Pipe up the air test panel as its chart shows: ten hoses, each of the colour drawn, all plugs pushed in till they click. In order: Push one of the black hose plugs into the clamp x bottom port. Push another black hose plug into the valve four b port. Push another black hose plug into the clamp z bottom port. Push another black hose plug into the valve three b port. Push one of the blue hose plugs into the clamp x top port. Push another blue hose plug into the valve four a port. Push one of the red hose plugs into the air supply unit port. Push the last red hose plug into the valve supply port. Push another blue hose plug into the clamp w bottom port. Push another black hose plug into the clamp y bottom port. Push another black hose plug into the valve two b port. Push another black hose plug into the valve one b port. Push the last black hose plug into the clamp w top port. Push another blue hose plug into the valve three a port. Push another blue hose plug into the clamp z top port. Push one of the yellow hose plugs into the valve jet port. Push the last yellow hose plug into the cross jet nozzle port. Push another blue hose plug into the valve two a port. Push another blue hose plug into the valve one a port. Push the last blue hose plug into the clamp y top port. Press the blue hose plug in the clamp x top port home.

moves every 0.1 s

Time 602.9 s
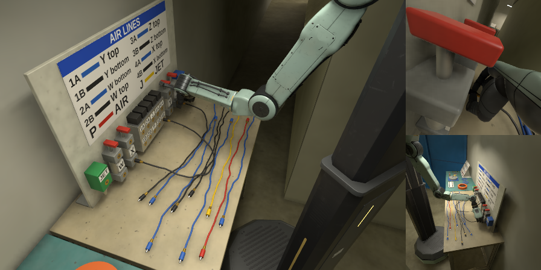C541 R477680519475595518534491594000t523542628i525568630m508555575r486552567e557619433

Rt501509496i502491495m500499501
Rt502512494i502489493
Rt502514493i503487492
Rt503516492i503485490
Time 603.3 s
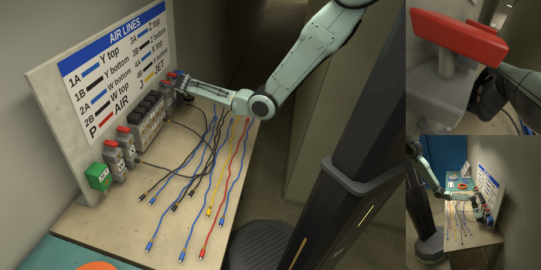C541 R477680519475595518534491594000t523543628i526568630m508554576r486552567e557619434

R497499501t503519490i504482488
R494499502500502500500t503520489i502480487
R492499502500505499500t504522488i503479486
R491499503500506499500
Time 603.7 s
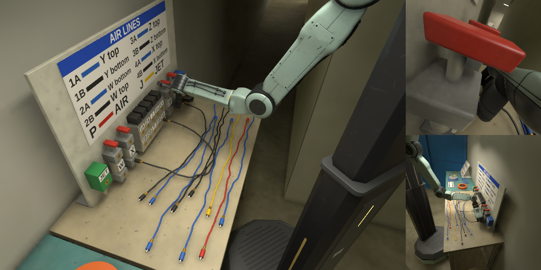C541 R476680519477595519539491592000t522543628i525568630m508554576r486552567e554618435

R489499504500505499500
R490499504500503500500
hold
R494499503
hold
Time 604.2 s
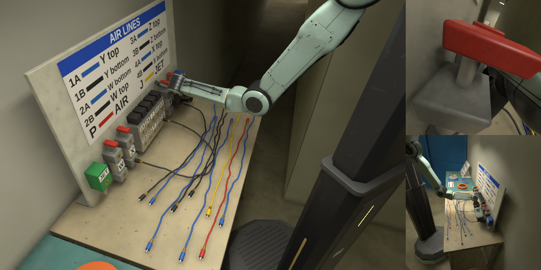C541 R475680520478595520542491590000t521543628i524568630m508554576r486552567e551617436

Rt504516492i503483490
R496499502t501506498i501494497
R498499501t500499500i499500500
Ri499501500
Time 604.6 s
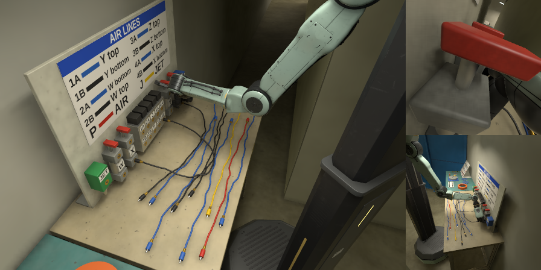C541 R475680520478595520542491590000t520543628i525569631m508554576r486552567e551617436

R499500500t501499500i500501500
Rt501499500
Rt500497500i499502500
Rt501493500i499507499m500499504r500498503
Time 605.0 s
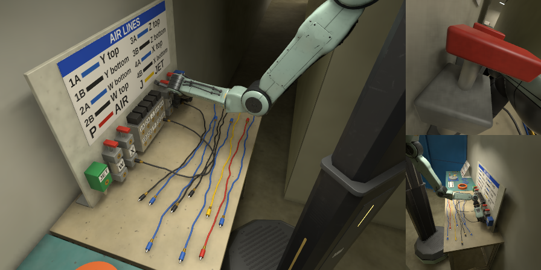C541 R474680520478595520542491590002t521541628i524571631m508554576r486552567e551617436

Rt501494500i499508499m500498508r500497507
Rt501497501i499505500m500498509r500497508
R502499500m500500507r500498508
R510493497i500499501m500501506
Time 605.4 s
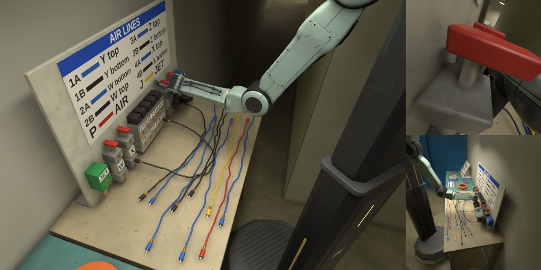C541 R475680520478595520542491590010t522536629i523578630m508551585r486548576e551617436

R519487492i500499500r500500504
R524482484500498500500
R525479478500497500500
R519479468499494501500
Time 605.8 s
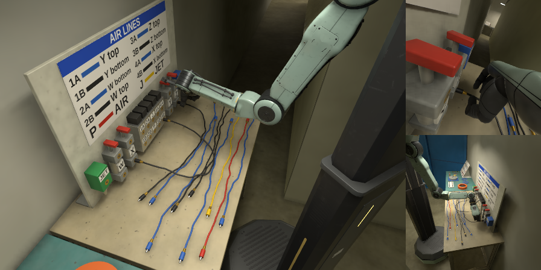C541 R484672513477595520540491591010t522536629i523577631m508552589r486548580e563622429

R509481458499491502500
R499485453498488502500
R493489452498487502500
R489492451498487503500
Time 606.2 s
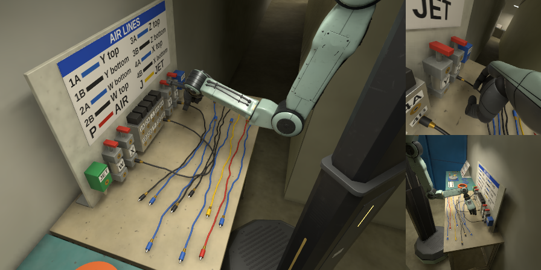C541 R485665494471595514525494597010t522536629i523577630m508552589r486548580e575626419

R488493452498486503500
R488493452497486502500
R488492451497487502500
R488494450497486502500
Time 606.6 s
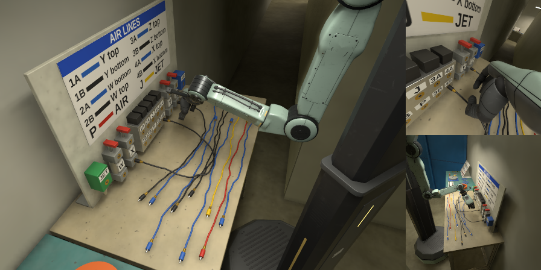C541 R481662472466594505505497600010t522536629i523577630m508552589r486548580e583627415

R490498450497486502500
R489502450496486503500
R486505449496486502500
R484509450497486502500
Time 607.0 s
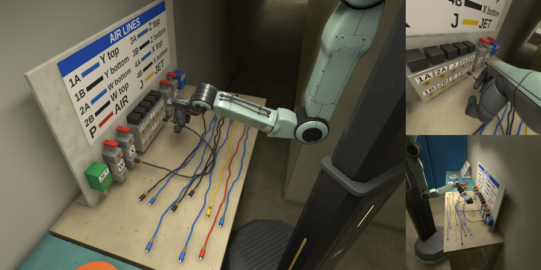C541 R477662452464593495487500599010t522536629i523577630m508552589r486548580e589627413

R484513451496487502500
R486515452496487502500
R488516452496487501500
R489517452496487501500
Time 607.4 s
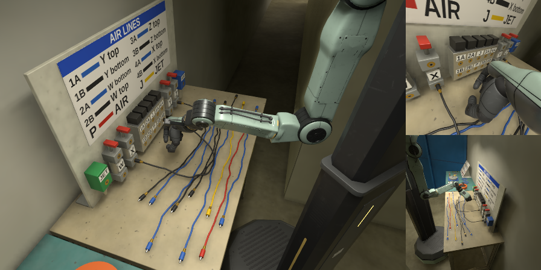C541 R470668427464592483466504594010t522536629i523577630m508552589r486548580e590627413

R489516452496487502500
R490517451496487501500
R491517451496487501500
R491514457497488501500
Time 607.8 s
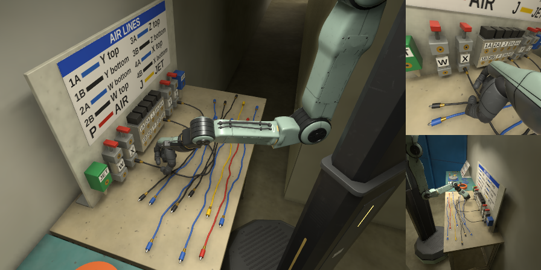C541 R466675406467590473449507586010t522536629i523577630m508552589r486548580e588627413

R492510466497490501500
R494506479497494500500
R497503492498497500500
hold
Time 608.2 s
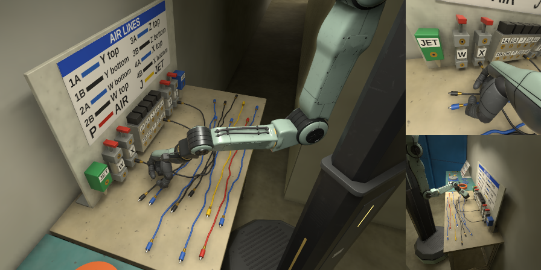C541 R464678396470589467441509580010t522536629i523577630m508552589r486548580e586627412

R501500500
R501500500500500500500
hold
hold
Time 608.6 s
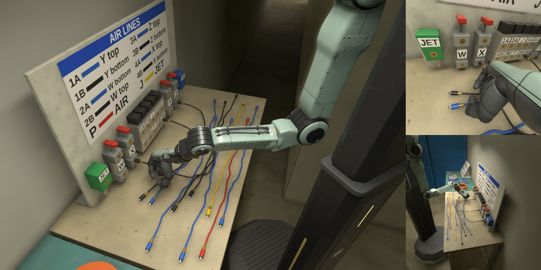C541 R464678396470589467441510580010t522536629i523577630m508552589r486548580e586627412

R490504493500501500500
R480509486
R473514483500502500500
R473517483
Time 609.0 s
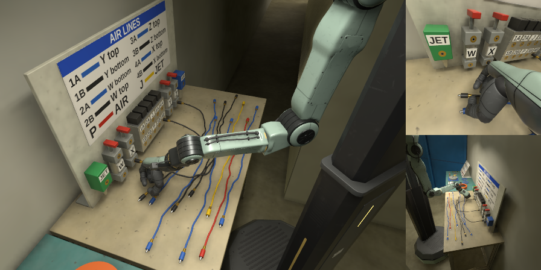C541 R457682391469589467442510581010t522536629i523577630m508552589r486548580e578626410

R482517489500501500500
R493516496500501500500
R500512500
R501508501
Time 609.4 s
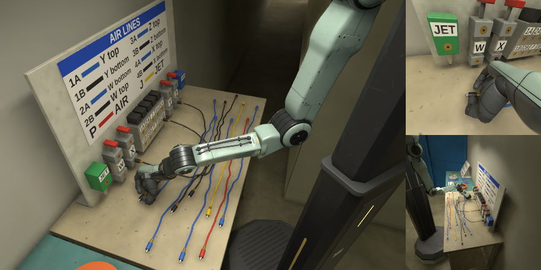C541 R452689388469589468443510582010t523536629i523577630m508552589r486548580e571625408

R501505501
R501505500
hold
R502504500
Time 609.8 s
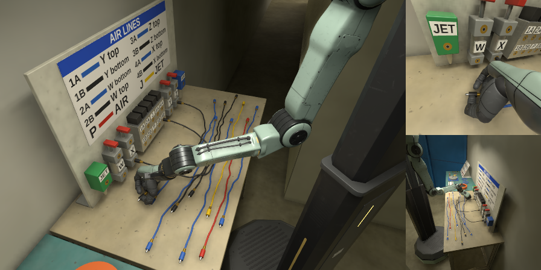C541 R451690388469589467443510582010t523536629i523577630m508552589r486548580e571625408

Rt498500500
hold
Rt498503500i500497501
Rt499505500i501496501
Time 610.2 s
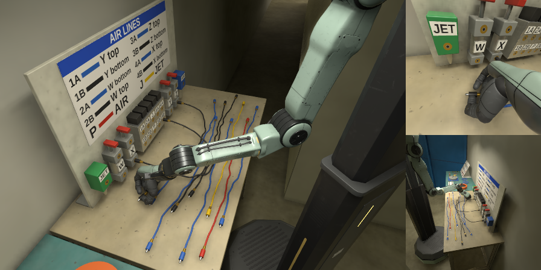C541 R451689388469589467443510582008t523536629i524575630m508552589r486548580e571625408

Ri501495500
Ri500495500
Ri500495500
Ri500496501
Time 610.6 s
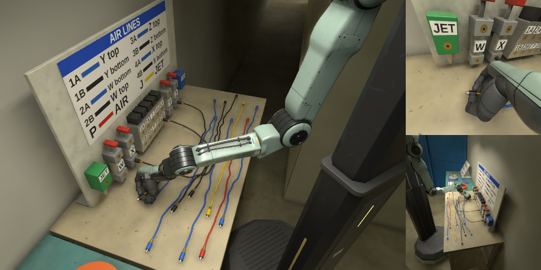C541 R451690388469589468443510582003t523539629i524570630m508552589r486548580e571625407

Rt499503498i501496498
Rt500513494i502488494m500500497r500500497
Rt502521488i504481488m500500496r500500496
Rt501523488i504480488
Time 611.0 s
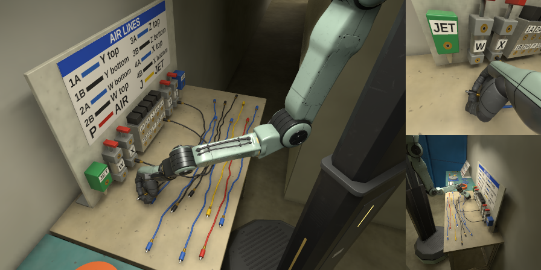C541 R451690388469589468443510582000t525541628i525567630m508553586r486548577e571625407

Rt501523487m500500496r500500497
Ri504480487m500500496r500500497
Rm500500496r500500497
Rm500500496r500501497
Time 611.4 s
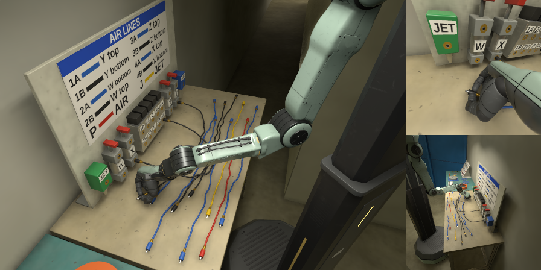C541 R452690388469589468443510582000t525541629i525567630m508553582r486548573e571625408

Rm500500496r500501497
R502496502
R502485503500501500500m500501497r500501497
R505474510501504500500t501520488i504481487r500501497
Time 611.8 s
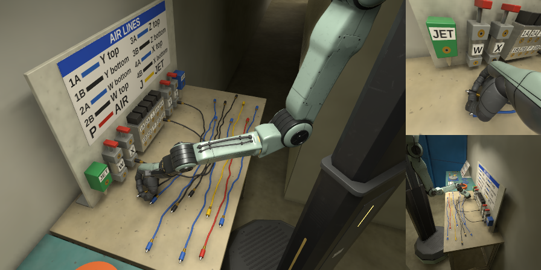C541 R452685389468589468445510583000t525542629i525567630m508553577r486550569e572625408

R511468521502507500500t500516491i503484490m500501498
R515469530503511500500t500514493i503486492r500501498
R516474538504513500500t500516491i504484490r500502499
R516477542505514500500t500519489i504482488
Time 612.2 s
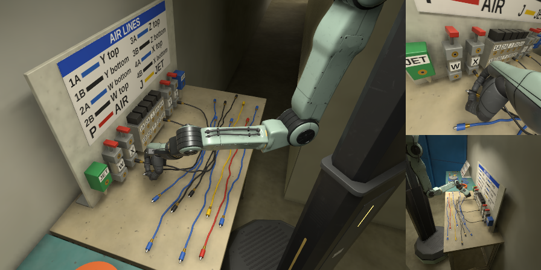C541 R458673404463591478459505591000t525542629i525567630m508554575r486552567e578626410

R517478543505515499500t501521488i505480487
R516480544505516499500t501522487i505479486
R517484544505516498500
R518489545505516498500
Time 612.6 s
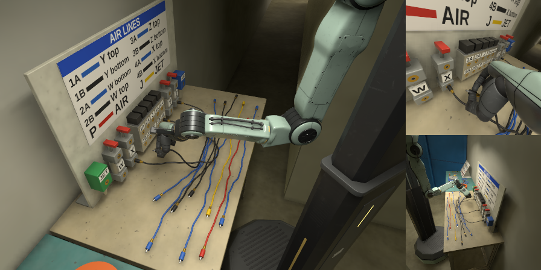C541 R465664423461592493482499598000t525542629i525567631m508554575r486552567e581627411

R518493548506516498500
R517499548506517498500
R516506546505517498500
R516512545505517497500
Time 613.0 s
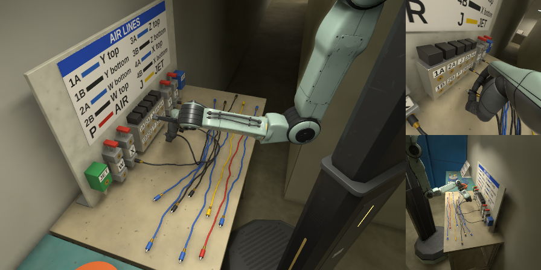C541 R472665445464593509506493600000t525542629i525567631m508554575r486552567e581627412

R516515545505517497500
R511517544504516497500
R502519542504514497500
R493520534503510497500
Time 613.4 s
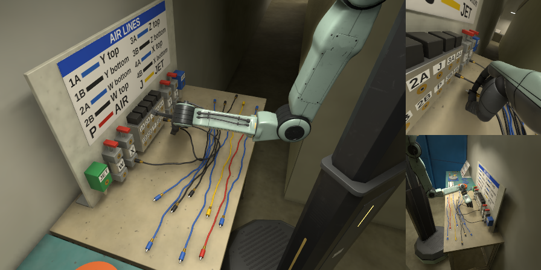C541 R476672462470593520526488596000t525542629i525567631m508554575r486552567e574626414

R486519521502505498500
R487513510
R494505503501501500500
hold
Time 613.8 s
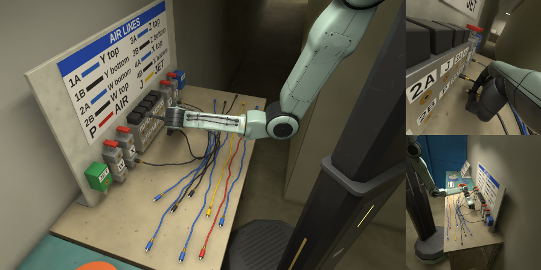C541 R471678468473594523530485594000t525542629i525567631m508554575r486552567e566624415

hold
Rt500519489i504481487
Rt500516492i504484490
Rt499511494i502488492m500501498r500500499
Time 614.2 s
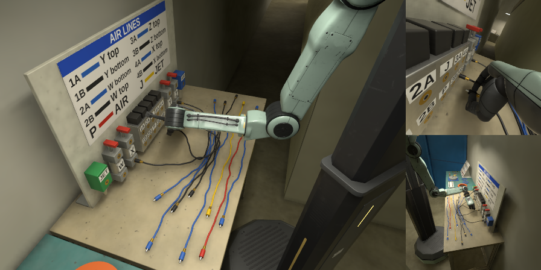C541 R471678468473593523530485594000t524542629i525567631m508554575r486552567e566624415

Rt499510495i502489493m500501499
Rt499509495i502490494
Rm500500501r500500501
hold
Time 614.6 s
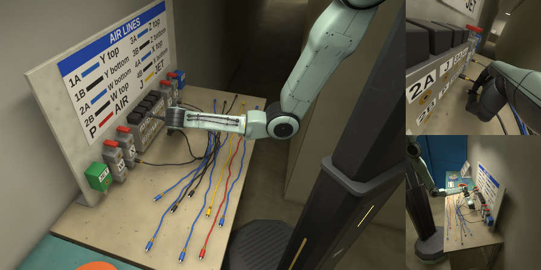C541 R471678468473593523530485594000t524541629i525567631m508555575r486552567e566624415

hold
hold
hold
R492499503499501498500t500511495i502489493m500499501
R485498506498502495500t500510496i502490494
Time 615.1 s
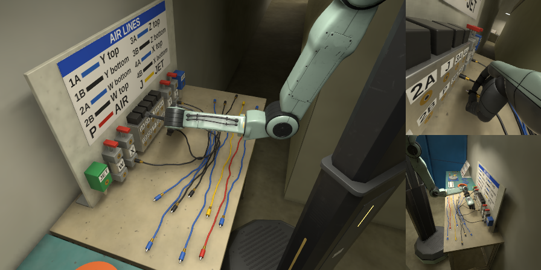C541 R470678468474594523531486594000t524541629i525567631m508554575r486552567e564624416

R483498506499502495500t500511495i502489493
R485500504499501497500t500510495
R489499503i502490494
R493499503t501512494i503488492
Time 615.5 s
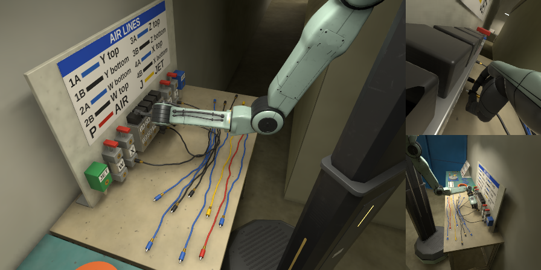C541 R463678470479595522532485594000t524541629i525567631m508554576r486552567e554621417

R494500503i503488493m500500499
R493500503t500510496i501490494
R495500502
Rt502512494i501487492
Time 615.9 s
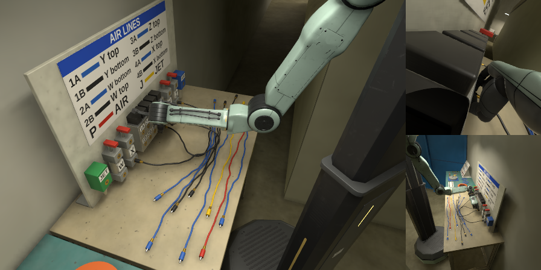C541 R461678471480595522532485594000t522541629i524567631m508554575r486552567e552620418

Rt503515493i503486491m500500501
Rt503516491i502483489
R497499499t503518490i499481486
Rt505520488i502479485
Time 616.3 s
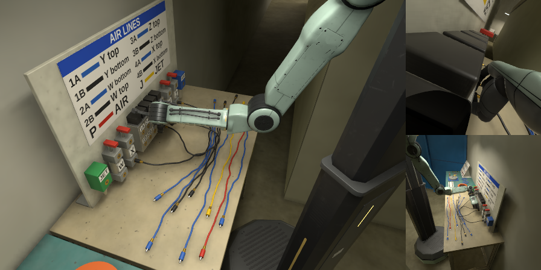C541 R461678471479595522532486594000t522542629i526567631m508554576r486552567e552620418

Rt505519490i503481487
Rt504516491i504484489m500500499
Rt504519490i504482488
R499500501500501500500t504515492i503485490m500501498r500500499
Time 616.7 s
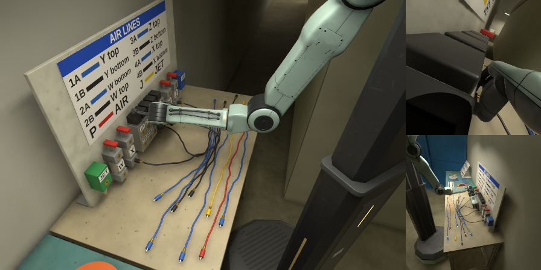C541 R461678471479595522532486594000t522542629i525567631m508554575r486552567e552620418

R496500501500503500500t503511495i502489493
R493500502500504500500t503513493i502487491
R491499503500505500500t504515492i503485490m500500501
R491500504500504500500t505518491i504483489r500500501
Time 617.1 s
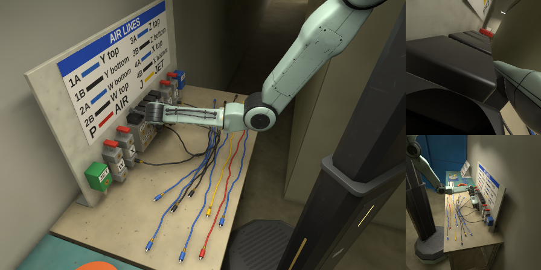C541 R460678471481595523538485592000t522541628i525567631m508555574r486552566e548618418

Rt505520490i504481487
Rt506522488i505479485
Rt506521489
hold
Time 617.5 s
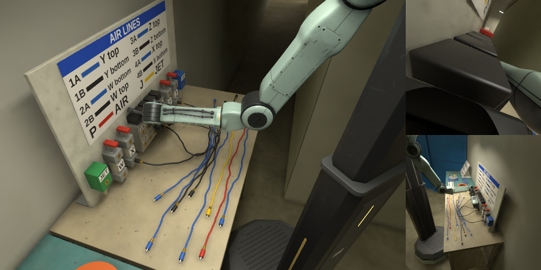C541 R459678472481595523539485591000t522542628i525567631m508555575r486552567e546617418

R496500502500501500500t504512495i503488493
R498500501t500501500i500499500
R499500501t500499500i499500500
Ri499501500
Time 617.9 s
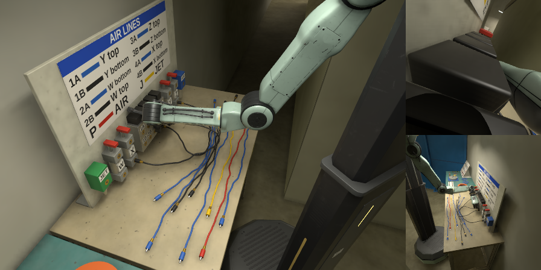C541 R459677472481595524539485591000t521542628i526568631m508555575r486552567e546617418

R500501500500500500500t500499500i499501500
Rt501498500i500501500
Rt500495500i499505499
Rt501492501i499510499m500499506r500498505
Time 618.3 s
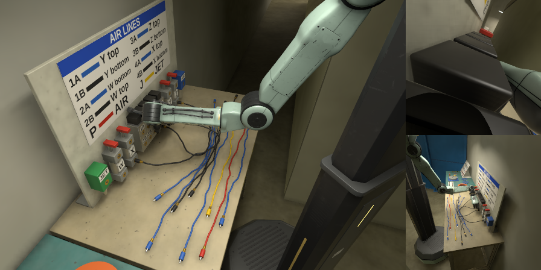C541 R459678472481595524539485591004t522539628i525570631m508555575r486552567e546617418

Rt500495500m500499507r500499506
R500500501t501499500i499507500m500500507r500499506
R501495500t500501500i499504500m500500507r500499506
R504485497t500502500m499499506r500498505
